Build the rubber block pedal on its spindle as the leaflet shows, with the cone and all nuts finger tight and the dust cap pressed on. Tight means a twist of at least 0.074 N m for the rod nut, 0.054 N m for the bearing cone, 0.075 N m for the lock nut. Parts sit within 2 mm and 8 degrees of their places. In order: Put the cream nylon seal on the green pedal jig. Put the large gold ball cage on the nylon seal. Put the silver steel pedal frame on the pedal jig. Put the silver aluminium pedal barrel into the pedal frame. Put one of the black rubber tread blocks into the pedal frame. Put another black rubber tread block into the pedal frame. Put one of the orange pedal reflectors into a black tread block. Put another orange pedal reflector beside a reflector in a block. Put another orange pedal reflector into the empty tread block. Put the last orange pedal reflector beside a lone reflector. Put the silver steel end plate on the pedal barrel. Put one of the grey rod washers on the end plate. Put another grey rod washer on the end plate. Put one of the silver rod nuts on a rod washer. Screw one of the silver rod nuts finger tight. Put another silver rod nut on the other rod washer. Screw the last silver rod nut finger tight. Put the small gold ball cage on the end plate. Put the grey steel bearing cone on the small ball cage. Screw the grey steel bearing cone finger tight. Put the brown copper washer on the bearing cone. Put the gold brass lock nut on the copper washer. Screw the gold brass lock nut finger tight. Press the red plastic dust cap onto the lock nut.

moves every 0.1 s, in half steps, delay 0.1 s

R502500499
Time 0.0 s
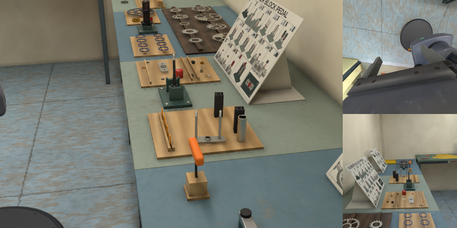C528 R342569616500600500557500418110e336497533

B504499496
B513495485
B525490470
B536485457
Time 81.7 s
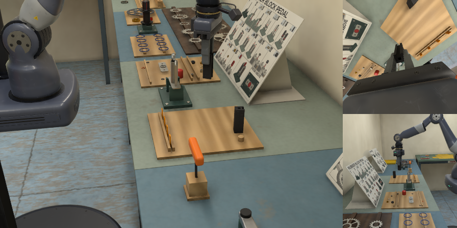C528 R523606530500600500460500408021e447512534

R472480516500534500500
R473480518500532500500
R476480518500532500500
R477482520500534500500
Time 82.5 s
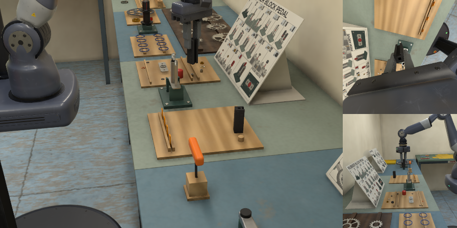C528 R512598539500600500420500440021e435505537

R475482520500534500500
R475482520500534500500
R476482518501534502500
R478482517501530502500
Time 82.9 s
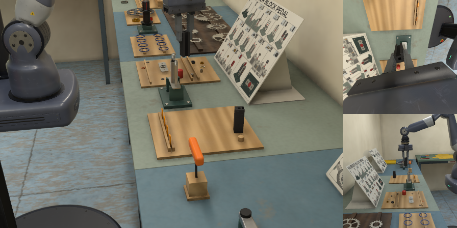C528 R507594544500600500407500463021e430503539

R479484519500528500500
R479498519500522500500
R480512521500516500500
R487518513502508499500
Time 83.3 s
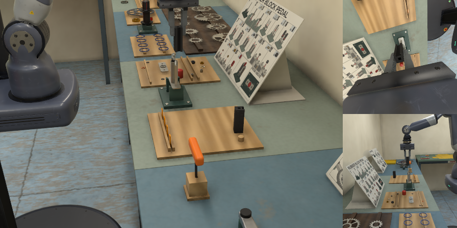C528 R502593548499600500402499481021e425501540

R493520507
R497516502500500500500
R498510501
R497508499
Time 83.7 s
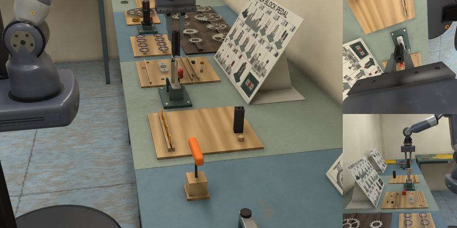C528 R501596550500600500401500484021e425501540

R497508499
R497508499
R497508499
R497508499
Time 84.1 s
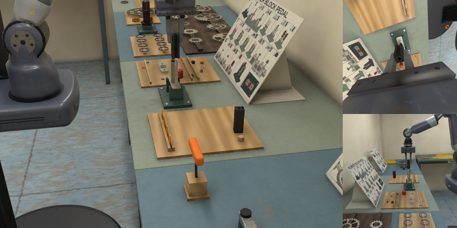C528 R501598550500600500401500484021e426501540

R497506499
hold
R500502500
hold
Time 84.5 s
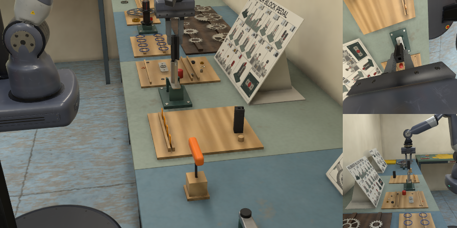C528 R501600550500600500401500484021e426502541

hold
R499498498
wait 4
R499500498
R501500497
R501502497
hold
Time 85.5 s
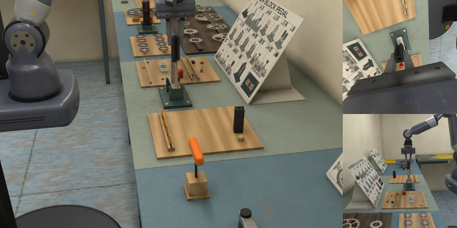C528 R501600550500600500401500484021e427502541

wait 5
R499500498
R499502498
hold
R499504498
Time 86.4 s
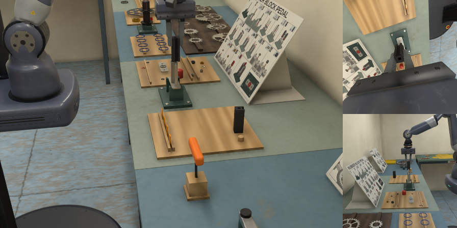C528 R501601550500600500401500484021e427502541

R499504498
R499506498
hold
R499504498
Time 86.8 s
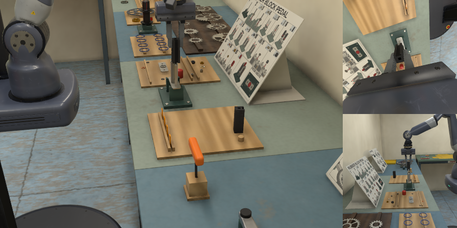C528 R501602550500600500401500484021e428502541

hold
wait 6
R499500498
R499502498
R497504499
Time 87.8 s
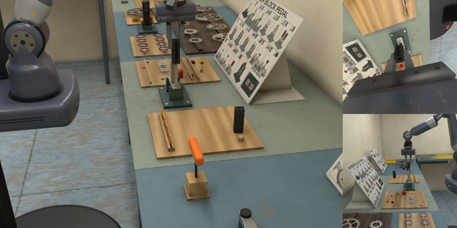C528 R501602550500600500401500484021e428502541

R497504499
R500506500
R500508500
R498510501
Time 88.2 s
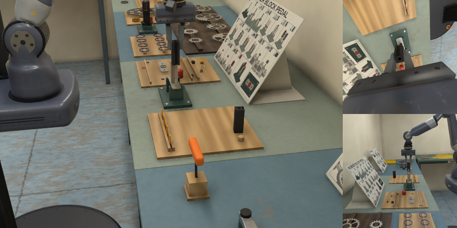C528 R501604550500600500401500484021e429502541

R497510499
R497510499
R499508498
R500504500
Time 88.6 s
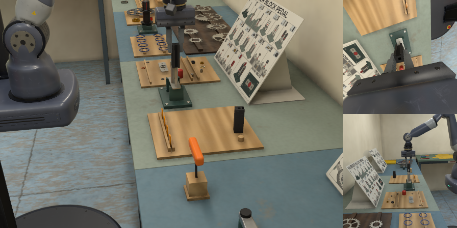C528 R501606550500600500401500484021e430503541

hold
hold
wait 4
R497502499
R497508499
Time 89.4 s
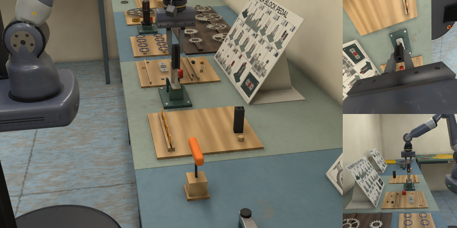C528 R501607550500600500401500484021e430503541

R499514498
R499518498
R499522498
R497524499
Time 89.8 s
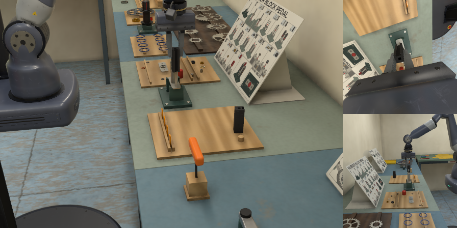C528 R501610550500600500401500484021e432504541

R497524499
R497524499
R499526498
R499524498
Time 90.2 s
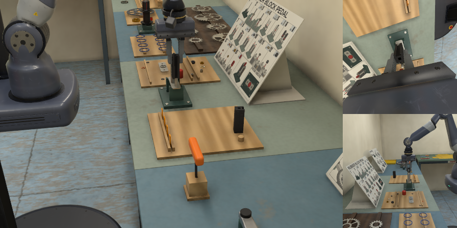C528 R501615550500600500401500484021e434505542

R499520498
R497514499
R497512499
R497510499
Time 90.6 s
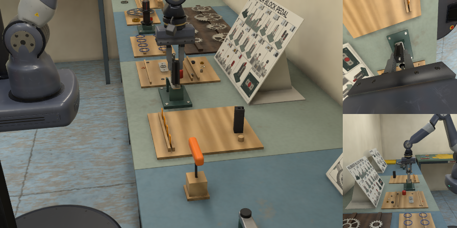C528 R501620550500600500401500484021e437506542

R499506498
R499504498
R497504499
hold
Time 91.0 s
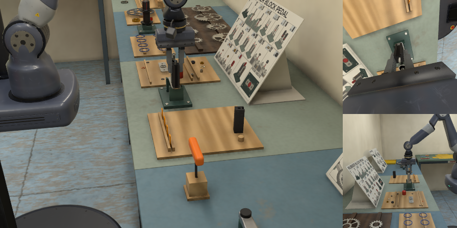C528 R501622550500600500401500484021e438507542

hold
hold
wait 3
R499500498500500500515
R499500498500500500510
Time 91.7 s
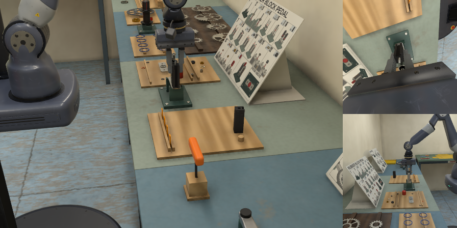C528 R501622550500600500401500484023e438507542

hold
hold
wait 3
R499494498
R499486498
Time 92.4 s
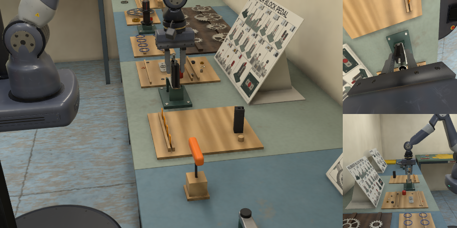C528 R501622550500600500401500484031e438507542

R500476500
R498466501
R497454499
R501442497
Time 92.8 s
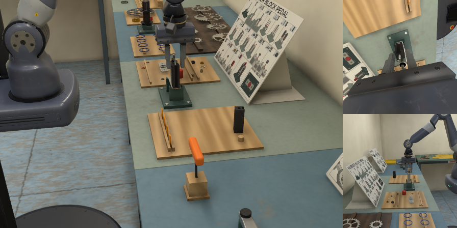C528 R501618550500600500401500484031e436505542

R504436492500496500500
R510438486500488500500
R521460474500478500500
R531486464500472500500
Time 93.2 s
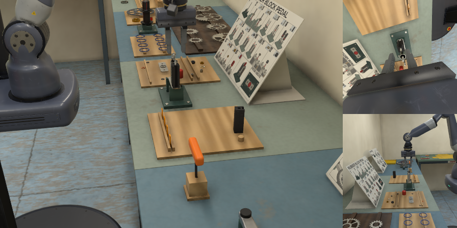C528 R502606549500600500402500481031e429503540

R535504459501468502500
R534508460500468500500
R533510459500468500500
R529508457500468500500
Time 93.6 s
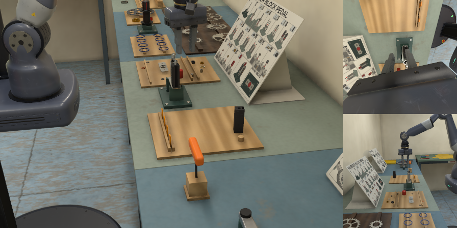C528 R508603541500600501408500460031e435505538

R530508456499468498500
R533508459499468498500
R534508460500468500500
R534510460500468500500
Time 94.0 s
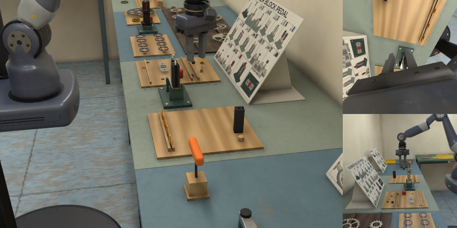C528 R517606531500600500423500436031e441508535

R533510459500468500500
R533510459499468498500
R531510460499468498500
R529508461500468500500
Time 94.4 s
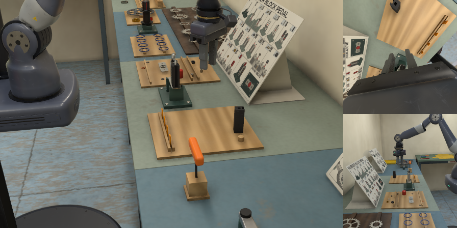C528 R524608522500600500441500419031e448513531

R530508463500468500500
R529508464499468498500
R528510462499468498500
R529510461500468500500
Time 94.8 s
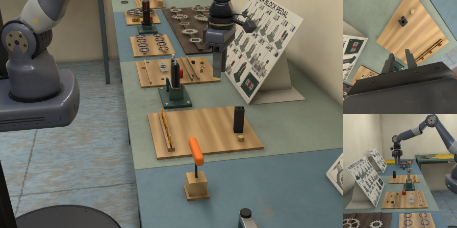C528 R531610514500600500463500407031e455518527

R533510459500468500500
R532508462500468500500
R530514463499470498500
R525522469499474498500
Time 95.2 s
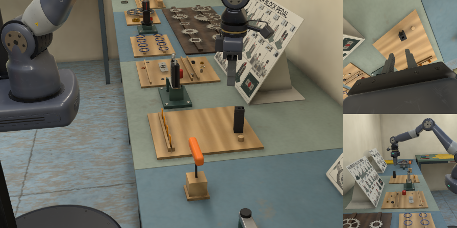C528 R539612505499600500487500401031e461525522

R517530482500484500500
R506536494500494500500
R502530499
R500522500
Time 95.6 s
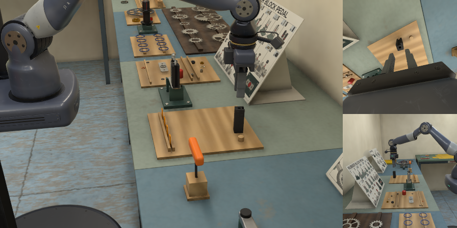C528 R543619501499600500500500400031e466531520

R500518500
R497514499
R497510499
R500508500
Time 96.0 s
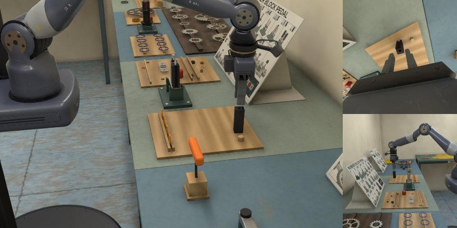C528 R543624501500600500500500400031e467533519

R500506500
R498504501
hold
hold
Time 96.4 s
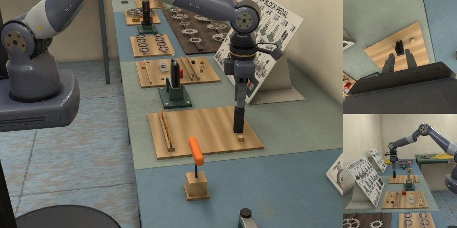C528 R543625501500600500500500400031e468534519

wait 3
R497502499
R497506499
R497512499
R499516498
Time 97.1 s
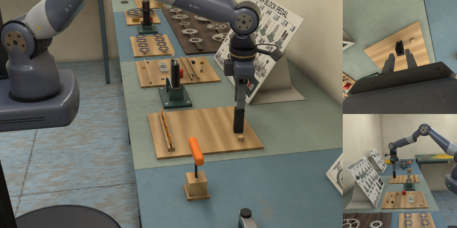C528 R543626501500600500500500400031e468534519

R499522498
R497524499
R497522502
R497520502
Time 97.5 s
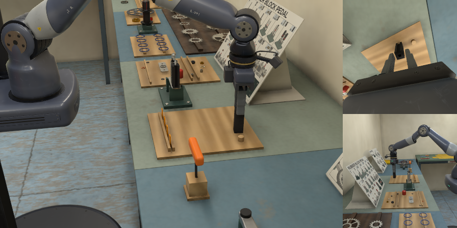C528 R543631500500600500500500400031e469536519

R498516501
R499510498
hold
hold
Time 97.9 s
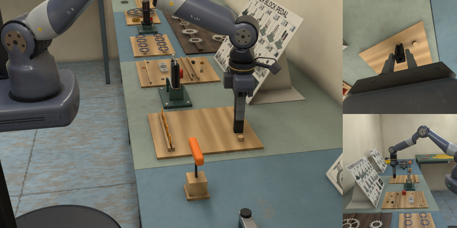C528 R543635501500600500500500400031e470538519

hold
R498498501500500500496
hold
R497498499500500500496
R497498499500500500496
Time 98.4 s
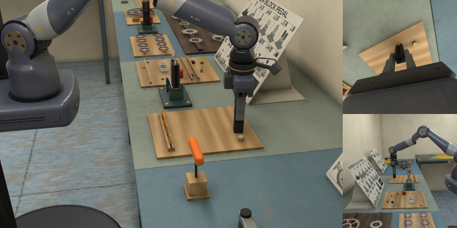C528 R543635501500600500500500400027e470538519

R497498499500500500496
R498498501500500500496
R498498501500500500496
hold
R497498499499500498496
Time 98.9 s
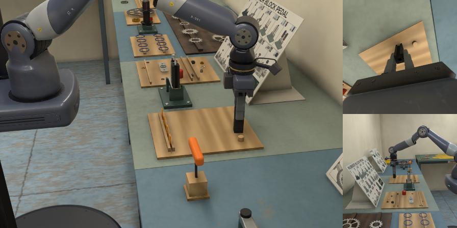C528 R543635501499600500500500400022e470538519

hold
hold
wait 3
R497492499
R497484499
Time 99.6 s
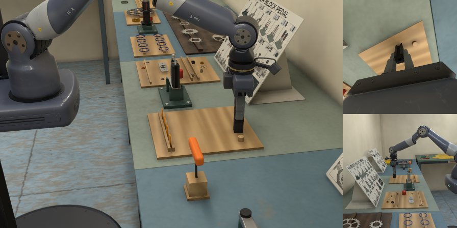C528 R543635501500600500500500400021e470537519

R498472501
R497462502
R498448501
R500436500
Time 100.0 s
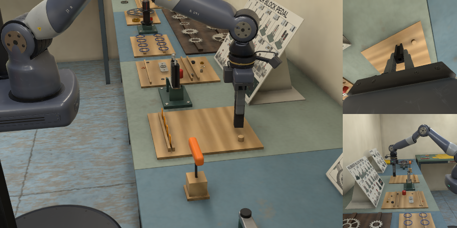C528 R543631501500600500500500400021e468535519

R497424502500498500500
R490420507500492500500
R480432521501482502500
R473450535501472502500
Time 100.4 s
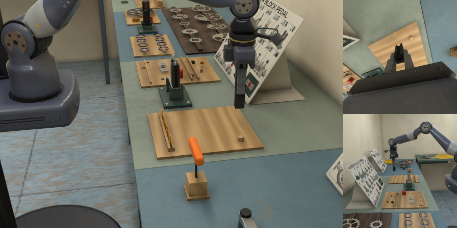C528 R542614501500600500503500400021e464529520

R469466540500468500500
R466476540500466500500
R469482536500466500500
R472484538500466500500
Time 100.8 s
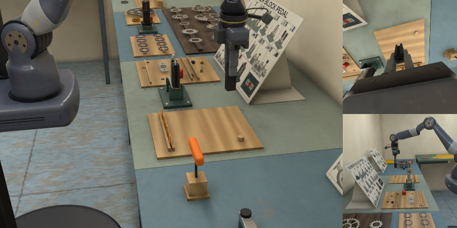C528 R536606509500600500526500403021e457521525

R472484541500466500500
R470482542500466500500
R470480542501466502500
R469482540501468502500
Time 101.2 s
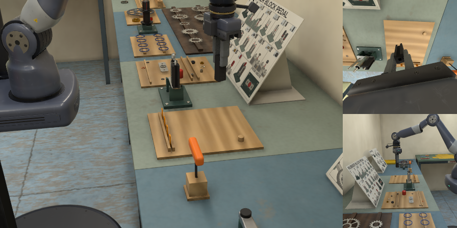C528 R530603518500600499550499413021e451515529

R470484537500468500500
R470482537502466499500
R470480537502466499500
R468480538500468500500
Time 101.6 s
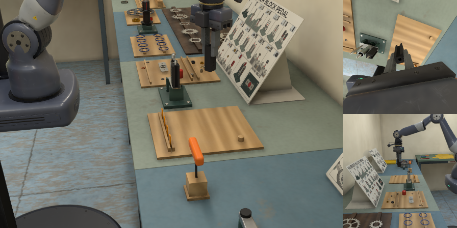C528 R524599527500600500570500429021e445511533

R469482540500466500500
R468484538501466502500
R468482538501468502500
R471478539500468500500
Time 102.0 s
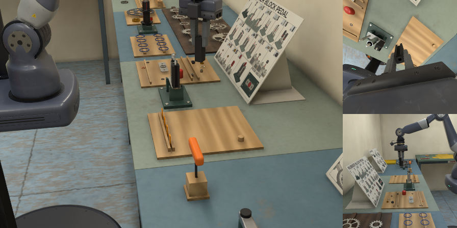C528 R518596535500600500585500447021e438507536

R471480539500466500500
R471484539500466500500
R470486542500468500500
R470486544500466500500
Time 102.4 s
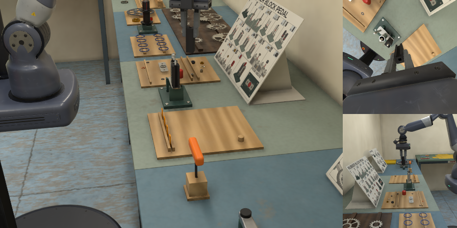C528 R512592543500600500595500470021e432504539

R467488548501466502500
R464492551501468502500
R461496553500468500500
R462502552502470499500
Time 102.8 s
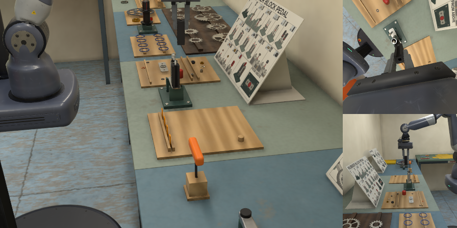C528 R504589555500600500600500498021e426501542

R472514538502480499500
R483526521500488500500
R492528510
R498524504501498502500
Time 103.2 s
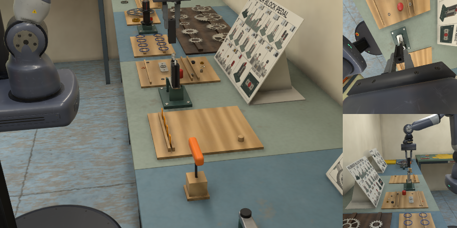C528 R498592564500600500599500515021e423501544

R499516503
R500510500
R499508498
R501508497
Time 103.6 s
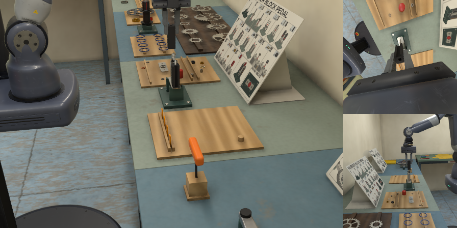C528 R498597565500600500599500516021e425501545

R501508497
R499508498
R499508498
R499506498
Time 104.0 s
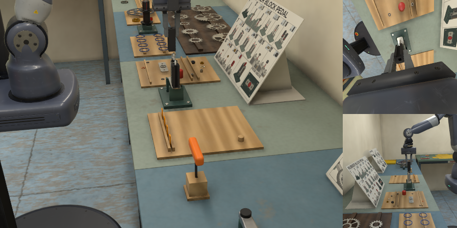C528 R498599565500600500599500516021e426502545

R499504498
R499502498
hold
hold
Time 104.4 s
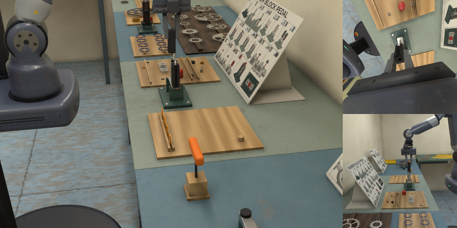C528 R498600565499600500599501516021e426502545

hold
hold
hold
hold
R501500497
hold
hold
R499498498
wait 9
R502500499
hold
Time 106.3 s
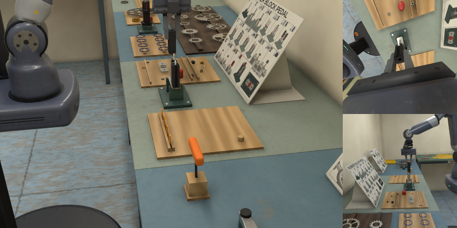C528 R498600564500600500599500516021e426502545

R500502500
R500502500
R500504500
R500504500
